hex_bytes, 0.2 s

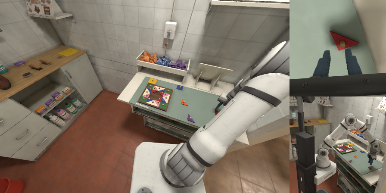R 548 594 384, -1 100 0, 73 1 -68, 29. Base. Camera 662, 0 76 65, 100 0 0

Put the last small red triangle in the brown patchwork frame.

8278548347F08007F4BD7800800800
